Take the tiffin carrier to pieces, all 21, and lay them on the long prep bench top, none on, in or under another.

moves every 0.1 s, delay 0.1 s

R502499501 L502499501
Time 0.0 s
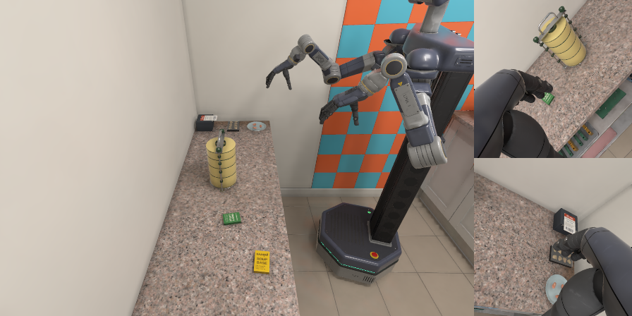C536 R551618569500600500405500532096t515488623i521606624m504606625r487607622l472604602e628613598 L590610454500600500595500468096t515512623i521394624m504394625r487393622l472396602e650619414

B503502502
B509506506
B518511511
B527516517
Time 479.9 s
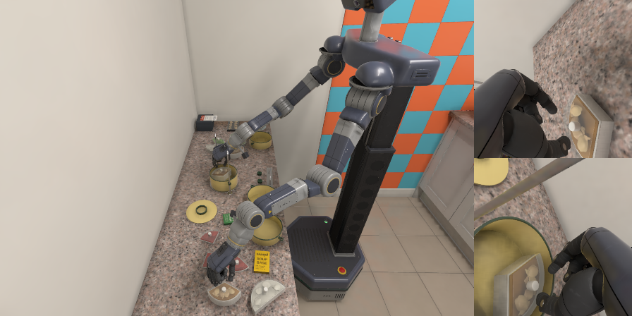C536 R473693502489594532405500469015t515526624i515568626m507543574r490540566l479539560e556640553 L483693353511594467595500531019t515477624i516429625m506457574r490459565l479460559e571645413

L501490502r500501501
L501497501
hold
hold
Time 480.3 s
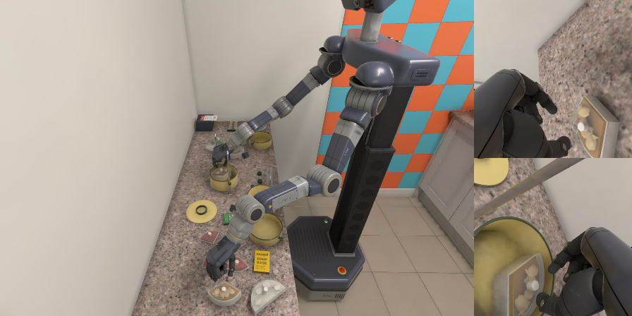C536 R473693502489594532405500469015t515526624i515568626m507543574r490540566l479539560e556640553 L482689353511594467595500531019t515477624i516429625m506457574r490460566l478460559e571645413

R502504502t500501500i500498500
R502509503i500499500
R502510504
R501510503i500498500
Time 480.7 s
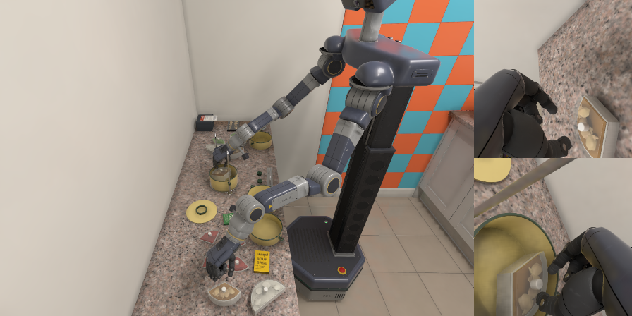C536 R473696502489594532405500469013t515527624i515567626m507543574r490540566l479539560e557641553 L482689353511594467595500531019t515477624i516429625m506457574r490460566l478460559e571645413

R501511503i500499500
R502509502
R502505502
hold
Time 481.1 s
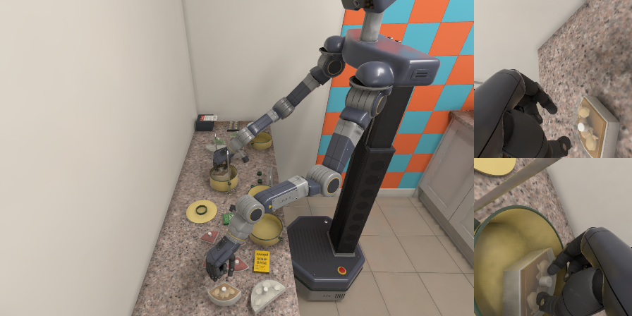C536 R473700503489594532405500469013t515527624i515566626m507543574r490540566l479539560e557641552 L482689353511594467595500531019t515477624i516429625m506457574r490460566l478460559e571645413

hold
hold
R500502500i500499500
R500502499t501507499i501492498m500501499r500500499l500500499
Rt501514496i502486496m500500497r500500497l500500497
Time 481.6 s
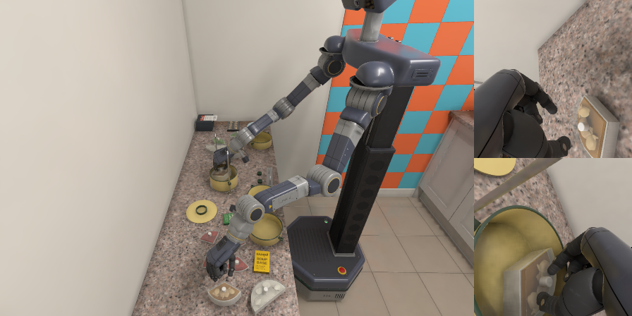C536 R473700503489594532405500469013t515526624i515566625m507543574r490540566l479539560e557641552 L483689353511594467595500531019t515477624i516429625m506457574r490460566l478460559e571645413

Rt502519494i503482494m500500497l501500497
Rm500500497r500500497
Rm500500497r500500497l501501497
Rm500500497
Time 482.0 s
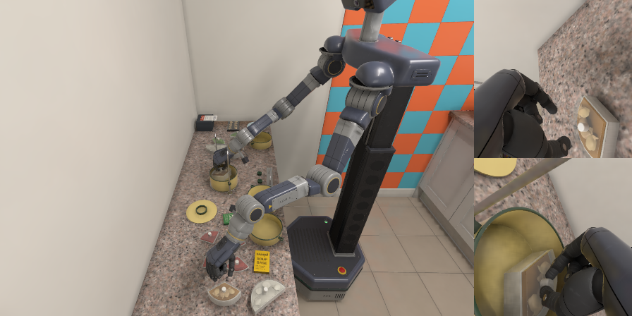C536 R473701502489594532405500469001t515535622i517557623m507543570r490540562l479539557e557641552 L482689353511594467595500531019t515477624i516429625m506457574r490460566l478460559e571645413

Rt501512496i501488496m500500497r500500497l500500498
Rm500500497r500501497l500500498
hold
Rt502514496i502487496m500500497r500501497l500501498
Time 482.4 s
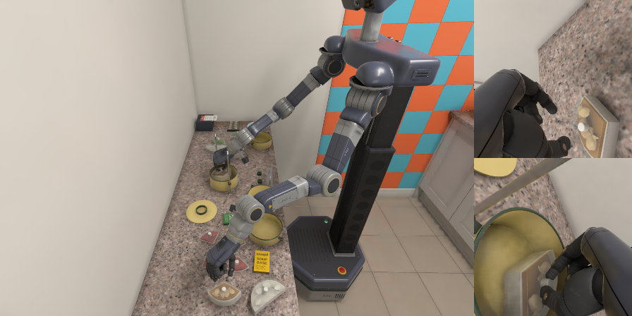C536 R473701502489594532405499469001t515535622i516557624m507543566r490541559l479539553e557641552 L482689353511594467595500531019t515477624i516429625m506457574r490460566l478460559e571645413

hold
R501499502
R502494502m500501498r500501499l500501499
R502488501t502511497i502490496
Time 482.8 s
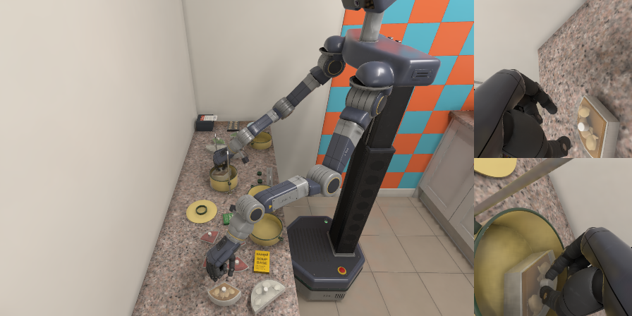C536 R473700502489594532405500469001t515535623i516557624m507544564r490541557l479540552e557641552 L482689353511594467595500531019t515477624i516429625m506457574r490460566l478460559e571645413

R501483501t501505499i501495498r500501499l500501499
R501481501t501504499i501496498r500501499
R502481501
R502482501501500500500t500507498i501493498
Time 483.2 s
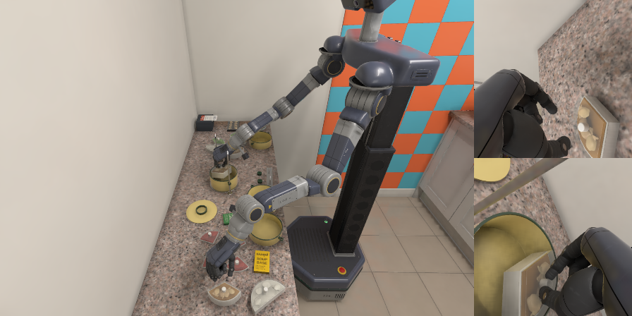C536 R473693502489594532405500469002t515534624i516558624m507545563r490543556l478542551e557641554 L482689353511594467595500531019t515477624i516429625m506457574r490460566l478460559e571645413

R501483501t500509497i501491497e494494502
R500483501t500511496i501489496e493493503
R500482501t501513496i502488495
R501482501t501514495i502486494
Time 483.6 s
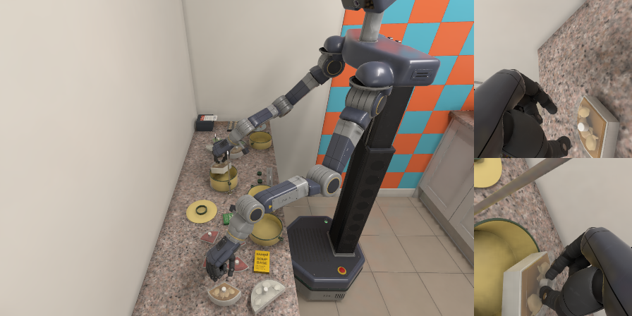C536 R473687503489594533405500469001t515535623i516558624m507544563r490543556l478542551e555639555 L482689353511594467595500531019t515477624i516429625m506457574r490460566l478460559e571645413

R501483501
R501486500t502515495
R501491500
hold
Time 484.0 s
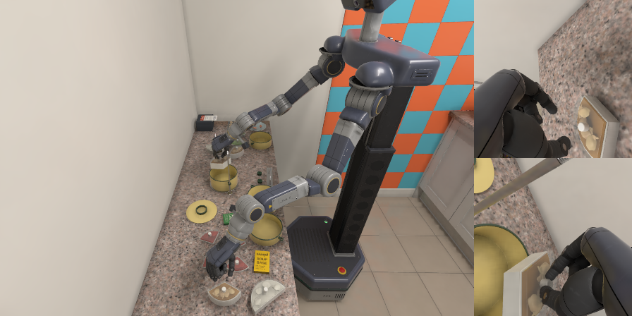C536 R473680502489594533405500469001t515535623i516557624m507544563r490543556l478542551e554638555 L482689353511594467595500531019t515477624i516429625m506457574r490460566l478460559e571645413

hold
hold
R508499504
R516499507
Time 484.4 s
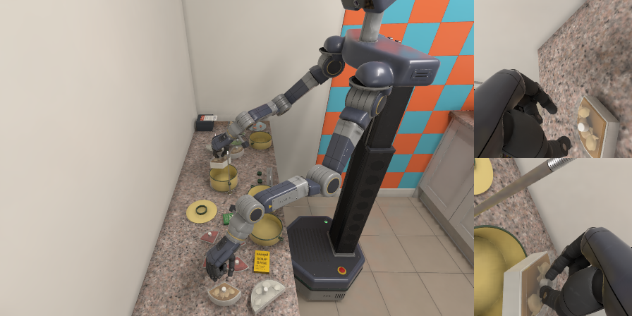C536 R474680503489594533405500469001t515535623i516557624m507544563r490543556l478542551e554638556 L482689353511594467595500531019t515477624i516429625m506457574r490460566l478460559e571645413

R523499508
R526499509
R527499510
R526499510
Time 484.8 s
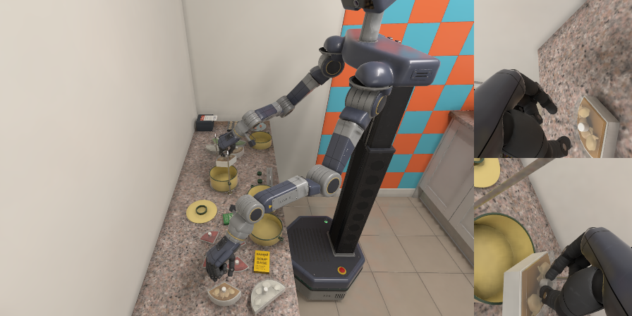C536 R483679506489594533405500469001t515535623i516557624m507544563r490543556l478542551e562644561 L482689353511594467595500531019t515477624i516429625m506457574r490460566l478460559e571645413

R526500510
R527500511e519511510
R528500511e520510510
R528500511
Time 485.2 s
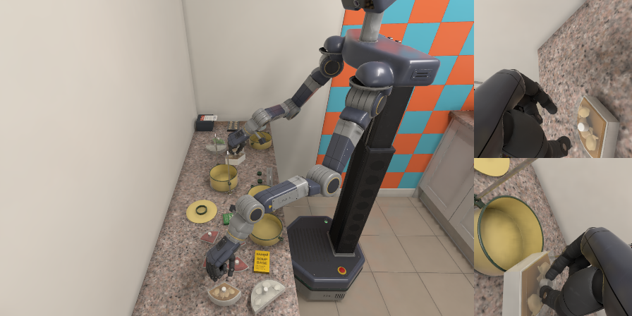C536 R495680510489594533405500468001t515535623i516557624m507544563r490543556l478542551e571650565 L482689353511594467595500531019t515477624i516429625m506457574r490460566l478460559e571645413

R526500513
R524500515500501500500
R519500520500502500500
R512500524500503500500
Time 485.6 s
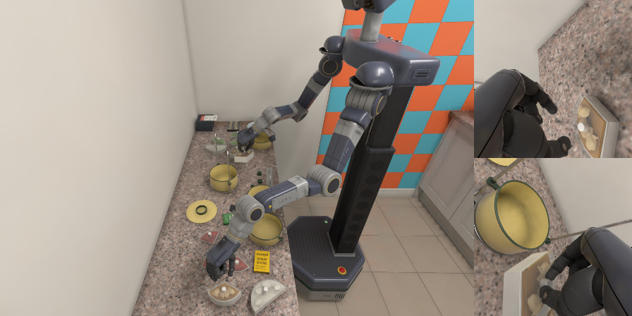C536 R505680515489594533405499469001t515535623i516557624m507544563r490543556l478542551e581654566 L482689353511594467595500531019t515477624i516429625m506457574r490460566l478460559e571645413

R501500526500503499500
R492500526500503499500
R485501526501504500500e496497509
R482502526501504500500e492495510
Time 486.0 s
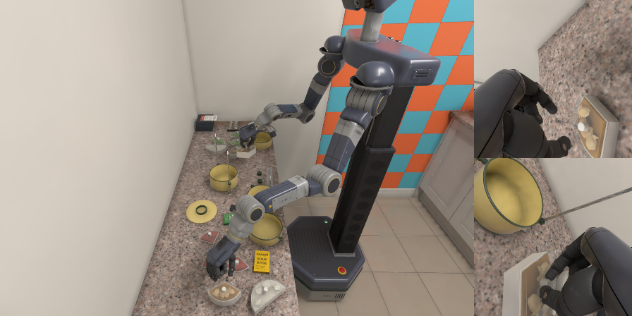C536 R505680527491594533403500474001t515535623i516557624m507544562r490543556l478542551e589656569 L482689353511594467595500531019t515477624i516429625m506457574r490460566l478460559e571645413

R481501525500504500500t501515495i503486495e491495509
R480501522500503500500e489494509
R479501520500503501500e486493509
R477501518i502484494
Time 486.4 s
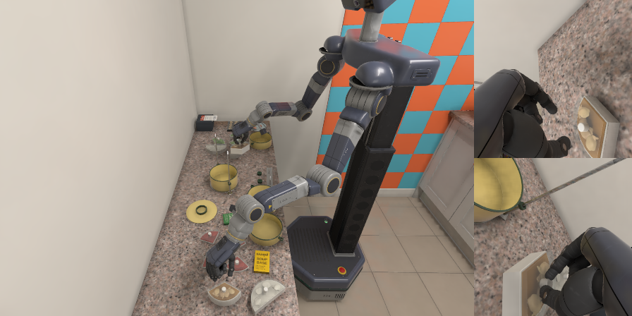C536 R497681537493594534402500479001t515535623i517557624m507544563r490543556l478542551e585654571 L482689353511594467595500531019t515477624i516429625m506457574r490460566l478460559e571645413

R474502514500502500500
R473502510
R473502507
R473502505500501501500
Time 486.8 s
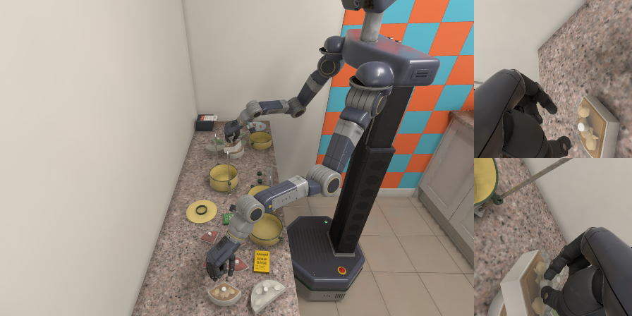C536 R485683543494594534402500482000t513535623i518556624m507544563r490543556l478542551e577650574 L482689353511594467595500531019t515477624i516429625m506457574r490460566l478460559e571645413

R472502502t504516495
R472503501
R473504500
R475505500
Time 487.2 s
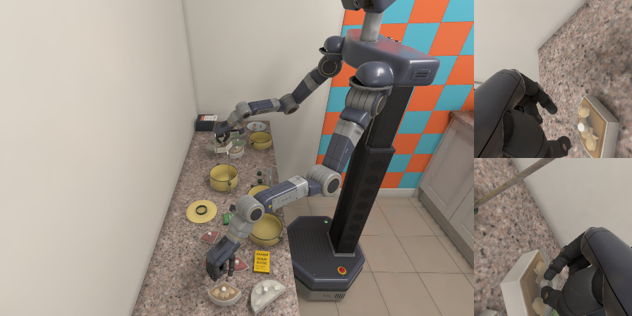C536 R471685544494594535401500483000t513535623i518556625m507544563r490543556l478542551e564643572 L482689353511594467595500531019t515477624i516429625m506457574r490460566l478460559e571645413

R478509501
R482513501t505516495
R489516500e490493495
R495518501e495496496
